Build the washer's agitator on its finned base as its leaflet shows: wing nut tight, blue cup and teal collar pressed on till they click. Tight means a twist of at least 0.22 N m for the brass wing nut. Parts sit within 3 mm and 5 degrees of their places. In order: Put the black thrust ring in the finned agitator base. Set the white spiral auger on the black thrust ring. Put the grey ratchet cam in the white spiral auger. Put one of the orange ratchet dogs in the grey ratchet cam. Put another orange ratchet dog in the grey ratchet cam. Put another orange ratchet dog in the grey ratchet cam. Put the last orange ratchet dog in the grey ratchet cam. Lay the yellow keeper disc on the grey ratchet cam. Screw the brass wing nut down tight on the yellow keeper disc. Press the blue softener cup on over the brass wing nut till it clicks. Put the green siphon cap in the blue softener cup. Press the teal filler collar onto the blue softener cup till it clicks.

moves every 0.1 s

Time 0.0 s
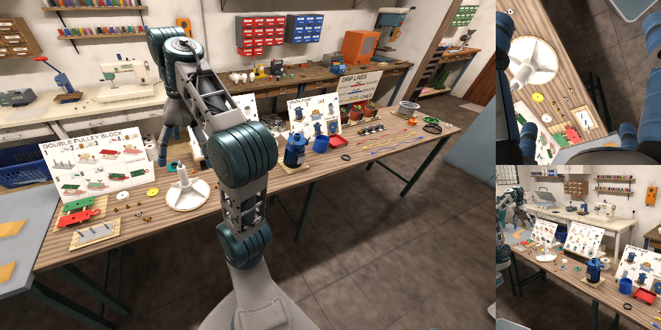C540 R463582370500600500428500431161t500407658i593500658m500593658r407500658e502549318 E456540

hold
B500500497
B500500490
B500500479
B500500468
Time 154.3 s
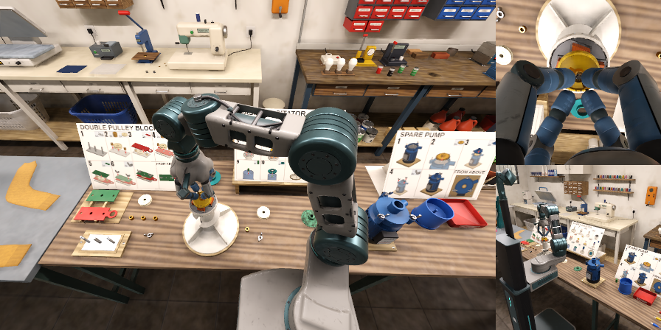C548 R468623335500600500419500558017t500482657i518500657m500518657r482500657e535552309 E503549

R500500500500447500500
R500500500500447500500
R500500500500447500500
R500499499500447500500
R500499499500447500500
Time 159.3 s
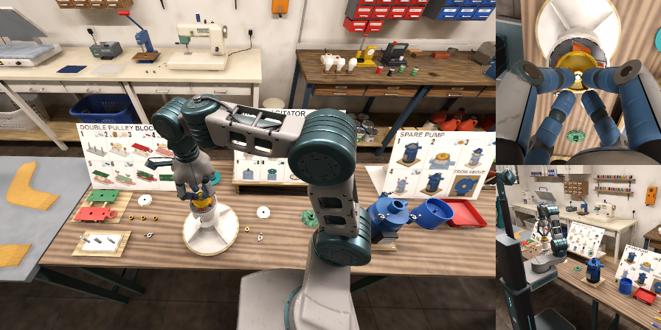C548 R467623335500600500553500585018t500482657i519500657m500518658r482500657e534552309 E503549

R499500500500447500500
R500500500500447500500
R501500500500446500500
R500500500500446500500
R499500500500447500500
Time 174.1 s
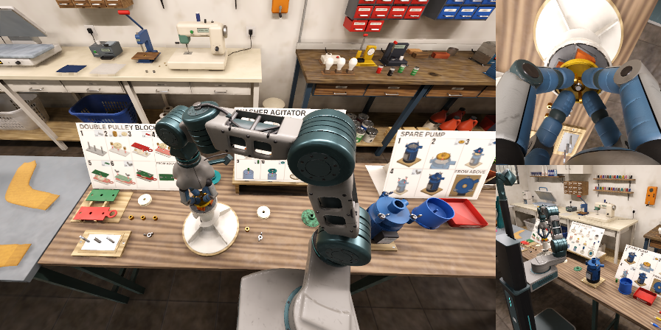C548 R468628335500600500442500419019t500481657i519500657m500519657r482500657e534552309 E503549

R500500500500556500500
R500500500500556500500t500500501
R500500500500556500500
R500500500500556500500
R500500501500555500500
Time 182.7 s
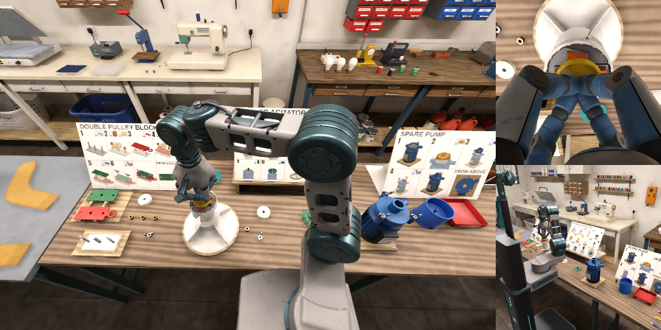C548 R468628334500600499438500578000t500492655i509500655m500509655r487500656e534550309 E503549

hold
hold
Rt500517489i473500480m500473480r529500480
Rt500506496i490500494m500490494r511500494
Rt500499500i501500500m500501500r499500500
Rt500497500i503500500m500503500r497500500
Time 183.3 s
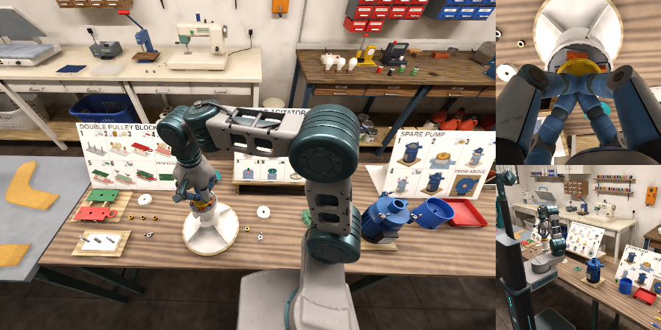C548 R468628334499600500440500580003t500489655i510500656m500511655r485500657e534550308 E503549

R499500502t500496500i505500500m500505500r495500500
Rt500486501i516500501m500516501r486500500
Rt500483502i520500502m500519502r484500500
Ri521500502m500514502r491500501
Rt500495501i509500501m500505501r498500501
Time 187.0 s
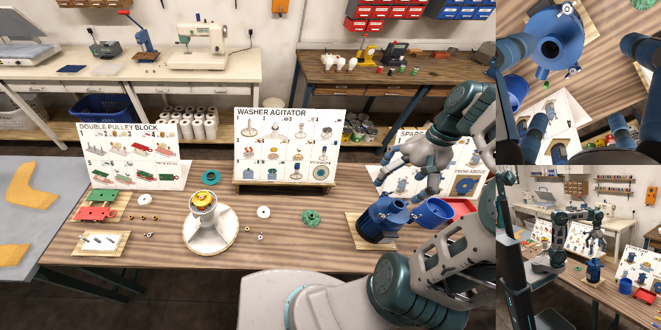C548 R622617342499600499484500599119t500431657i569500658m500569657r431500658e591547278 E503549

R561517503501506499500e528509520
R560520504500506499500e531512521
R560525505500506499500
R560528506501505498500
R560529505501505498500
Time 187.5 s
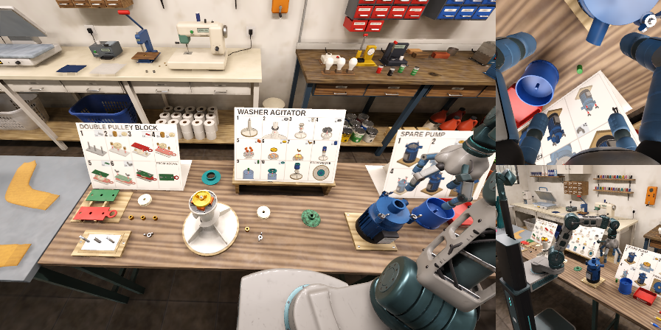C548 R654628343499600500494500600119t500431657i569500658m500569657r431500658e608554289 E503549

R559528504500506499500
R556528504500506499500
R553528505501505498500
R546525505501505498500
R536522504500504499500
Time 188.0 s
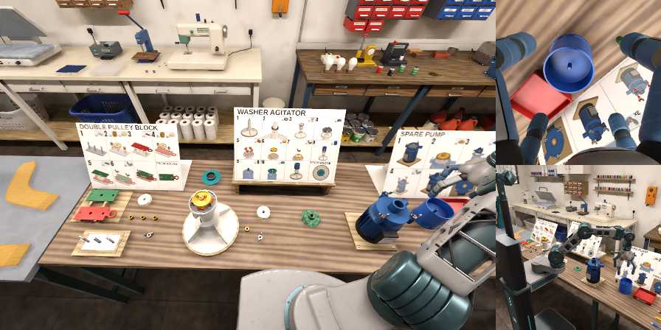C548 R683642344499600500504500600119t500431657i569500658m500569657r431500658e627569300 E503549

R521521504500502499500
R508520504
R501512503
hold
hold
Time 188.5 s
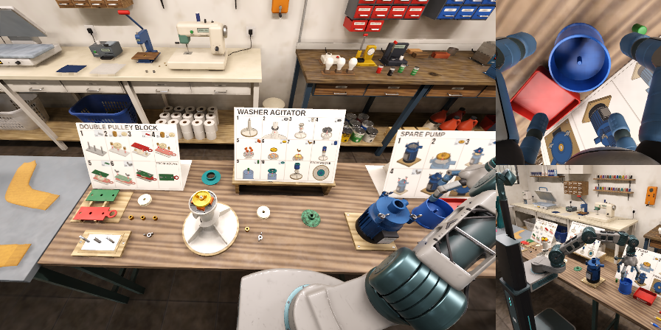C548 R689650345500600500505500600119t500431657i569500658m500569657r431500658e631575303 E503549

hold
R499512501
R498523501
R499531500
R499532500e505510499
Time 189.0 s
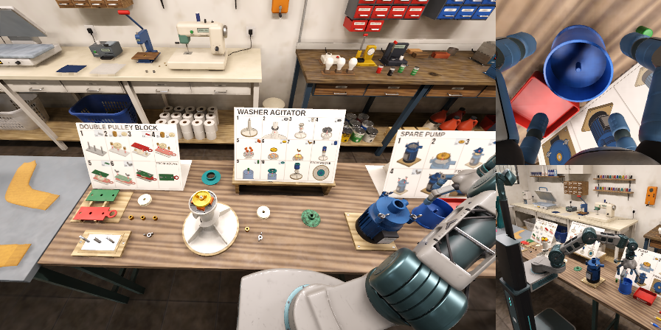C548 R688658345500600500506500600119t500431657i569500658m500569657r431500658e632577303 E503549

R500529500
R500523499
R500517500
R500511500t500505500i496500500m500495500r504500500
R501506500
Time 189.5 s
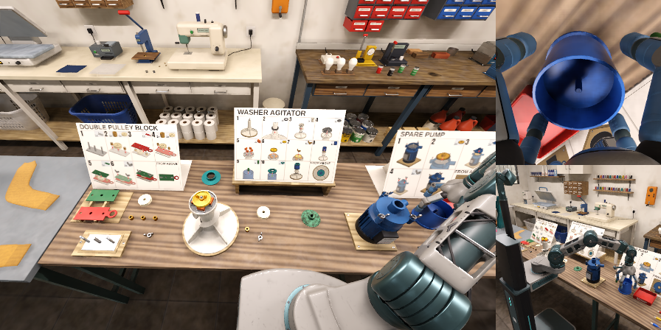C548 R688669345500600500505500600118t500432657i569500658m500568657r431500658e634581304 E503549

R500502500t500505500i496500500m500495500
Rt500505500i496500500m500495500r504500500
Rt500505500i496500500m500495500r504500500
Rt500505500i495500500m500495500r504500500
Rt500505500i495500500m500495500r504500500
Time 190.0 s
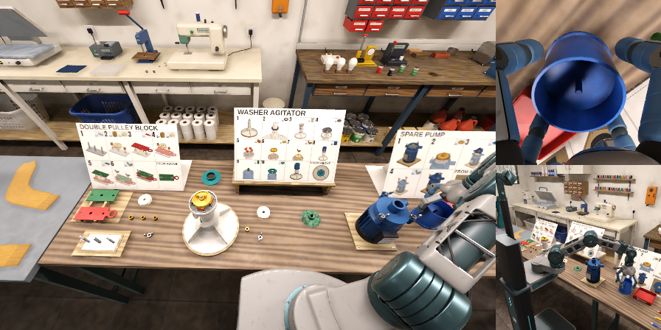C548 R688670345500600500505500600102t500440657i562500658m500561657r437500658e634582304 E503549

Rt500505500i495500500m500495500r504500500
Rt500505500i495500500m500495500r504500500
Rt500505500i495500500m500495500r505500500
Rt500505500i495500500m500495500r505500500
Rt500505500i495500500m500495500r505500500
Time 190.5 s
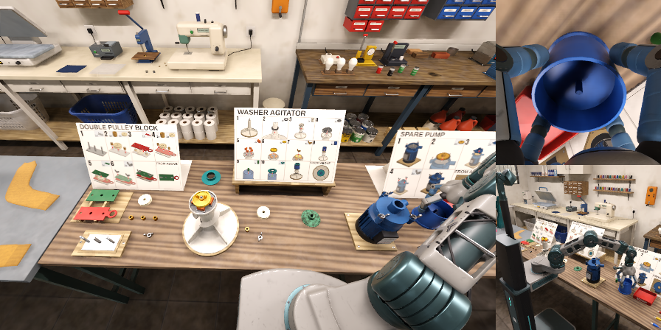C548 R688670345500600500506500600089t500447658i555500658m500554658r443500658e634582304 E503549

Rt500499500i495500500m500499500r505500500
Rt500499500i499500500r505500500
Rr505500500
Rt500505499i493500499m500493499r507500499
Rt500514497i479500496m500479496r520500496
R500497500t500522495i466500491m500467491r532500491
R500480500500498500500t500524494i463500488m500464489r536500488
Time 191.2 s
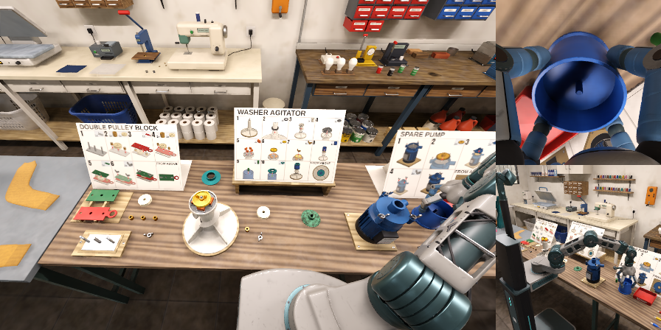C548 R688670345500600500506500600085t500449657i552500658m500553657r449500658e634581304 E503549

R501460500500495500500i464500489
R499444500500491500500r535500489
R496438500500488500500
R487438501500486500500t500522495
R477441500500486500500e482477491
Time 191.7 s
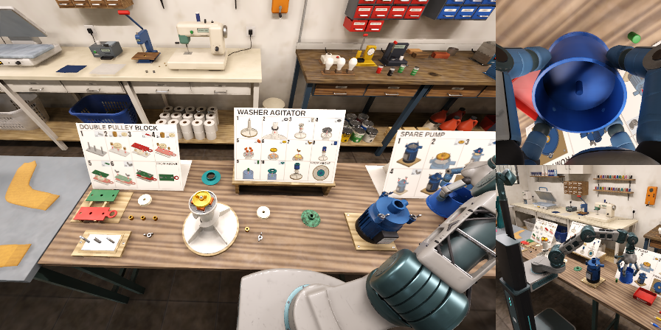C548 R686642345500600500488500599084t500449657i552500657m500552657r449500657e629572301 E503549

R463449499500486500500
R453457498499486500500
R445463498499486501500
R442467497499486501500
R442468496500486501500
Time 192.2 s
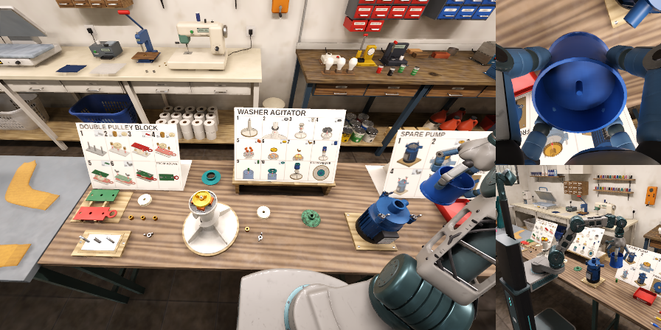C548 R662620344501600500464500593084t500449657i552500657m500552657r449500657e611556292 E503549

R442468497500486501500
R441469498499486501500
R440472498499486501500
R439477497499486501500
R438481496499486501500e469492482
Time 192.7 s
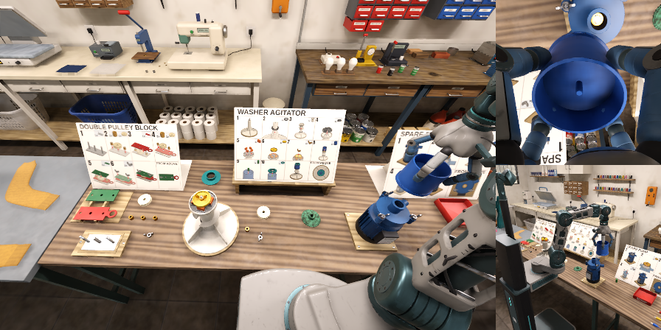C548 R631604343501600501441500581084t500449657i552500657m500552657r449500657e595547280 E503549

R438485496499486500500e467494484
R436489497499486500500
R434493496499486500500
R434497495499486500500
R434500497499486501500
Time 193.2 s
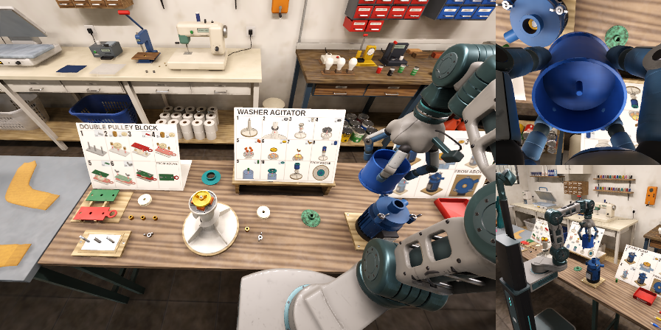C548 R597599340501600501423500564084t500449657i552500657m500552657r449500657e582546271 E503549

R433503498499486501500
R432503497499486501500
R432501497500486500500
R432501498500485500500
R433502499499485501500
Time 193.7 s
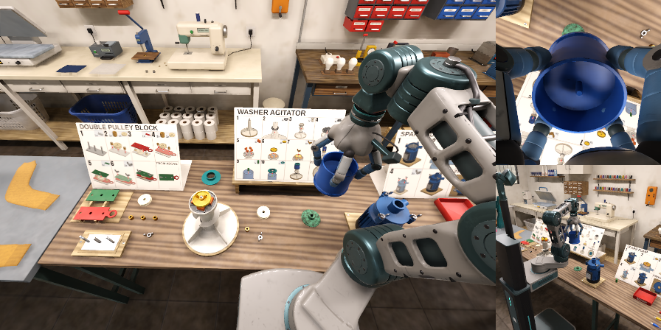C548 R563599338501600501409501542084t500449657i552500657m500552657r449500657e581549270 E503549

R433503500499486501500
R433503499500486501500
R432502498500486501500
R432503497500486501500
R433503497500486501500
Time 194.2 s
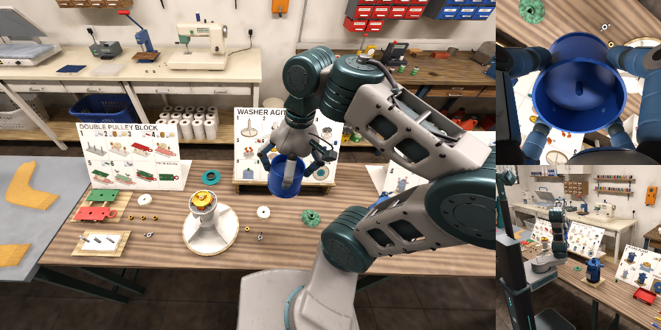C548 R528600337501600500402501518084t500449657i552500657m500552657r449500657e575548285 E503549

R434503497500486500500
R434503496500486500500i464501489m499464489r535501489
R434503496500486501500i464501489m499464489r535501489
R434502497500486501500i464501489m499464489r535501489e457499527
R434503497500486501500i465501489m499464489r535501489e452501526
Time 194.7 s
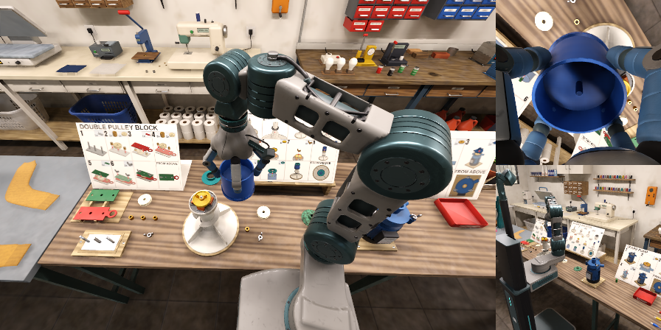C548 R494601336501600500400501493084t500449657i552500657m500552657r449500657e555546300 E503549

R436505497500486501500i465501489m499464489r535501489e450504521
R441509497500487501500i465502489m499464489r535502489e452504512
R458519497500490501500i465502489m499464489r535502489e465502503
R476529498501493501500i465502489m499464489r535502489e481500499
R491528500501496501500i465502489m499464489r535502489e493500499
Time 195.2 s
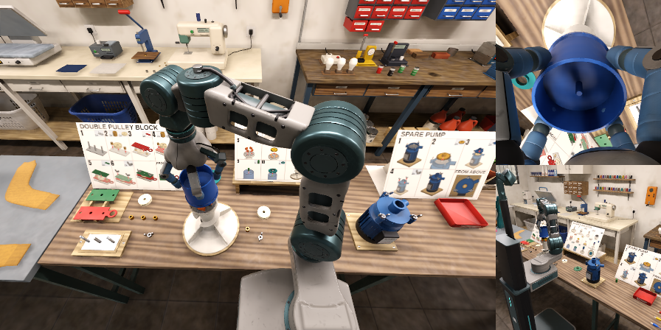C548 R469609334501600500404501473084t500449657i552500657m500552657r449500657e535547306 E503549

R498520501i465502489m499464489r535502489
R500511500i465502489m499464489r535502489
Ri465502489m499464489r535502489
Ri465502489m498464489r535502489
Ri465502489m498464489r535502489
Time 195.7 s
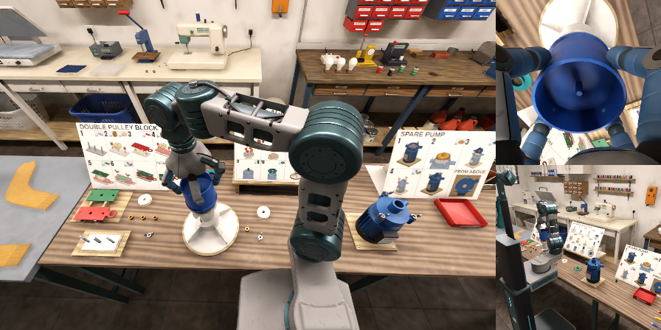C548 R468615334500600500404500471084t500449657i552500657m500552657r449500657e534547306 E503549

R500500501i465502489m498464489r535502489
R498504502499500497500i465502489m498464489r535502489
R496508503497500495500i465502489m498464489r535502489
R493510503497500494500i465502489m498464489r535502489
R494510504497500494500i465502489m498464489r535502489
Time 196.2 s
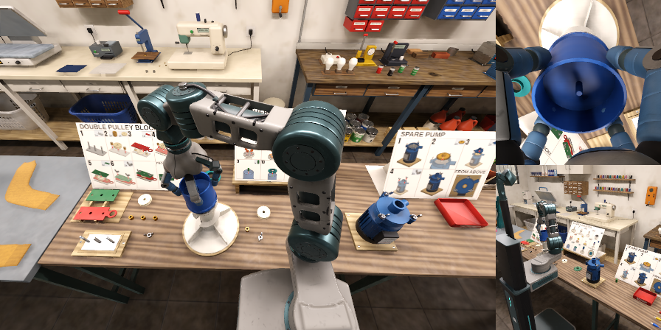C548 R466618335507600497405506471084t500449657i552500657m500552657r449500657e528549308 E503549

R496507502i465502489m498464489r535502489
R499505501i465502489m498464489r535502489
R504502498i465502489m498464489r535502489
R507501497i465502489m498464489r535502489
R506500497501500501500i465502489m498464489r535502489
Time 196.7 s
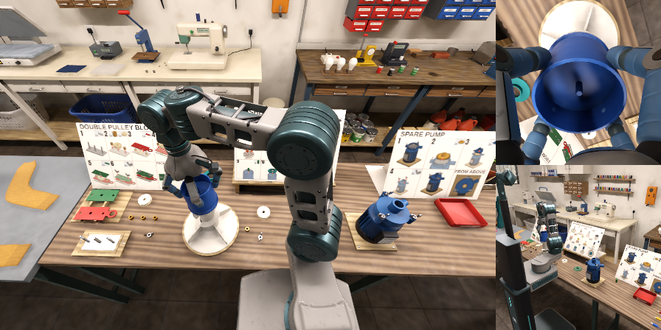C548 R467620335509600496405507471084t500450657i552500657m500552657r449500657e526549309 E503549

R505500498502500503500i465502489m498464489r535502489
R505501498502500504500i465503489m498464489r535503489
R505502499502500505500i465503489m498464489r535503489
R504504500502500504500i465503489m498464489r535503489
R502505500501500503500i465503489m498464489r535503489
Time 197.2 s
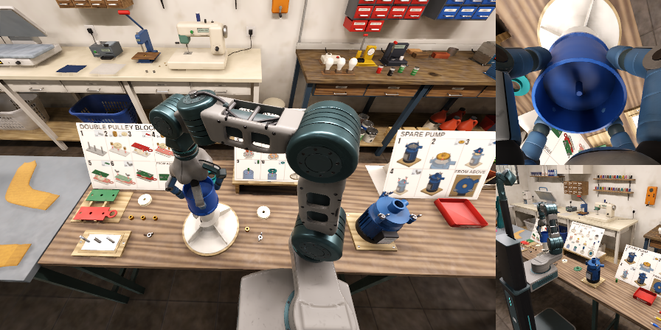C548 R468621335501600500404501471084t500450657i552500657m500552657r449500657e533548307 E503549

R500506500i465503489m498464489r535503489
R500508501i465503489m498464489r535503489
Ri465503489m498464489r535503489
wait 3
R500505501
R500504501
R500503501
hold
R500503500
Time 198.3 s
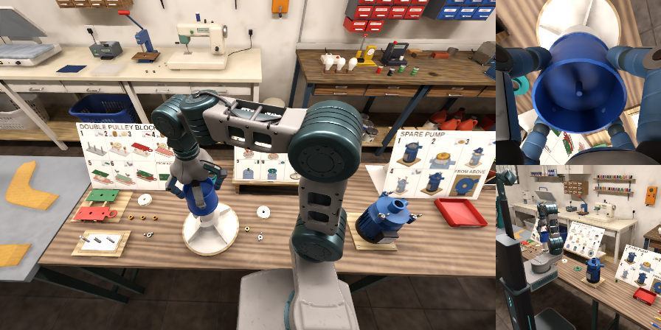C548 R468622335500600500404500471084t500450657i552500657m500552657r449500657e534548307 E503549

R500502500
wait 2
R499502500
R499501500
R500501501
hold
R500500501
hold
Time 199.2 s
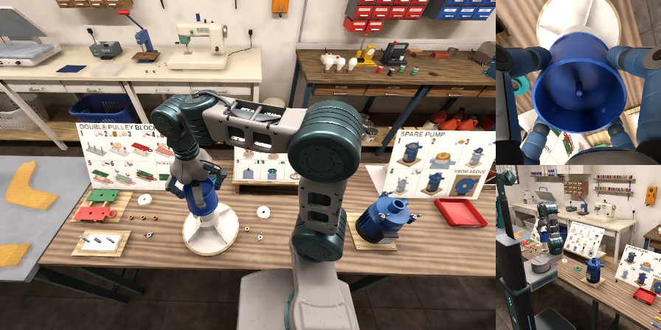C548 R468622335500600500404500471084t500450657i552500657m500552657r449500657e534548307 E503549

hold
R500499501
hold
R500498500
hold
R500500500500500500500
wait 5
Rt500520495i468500491m500468491r532500491
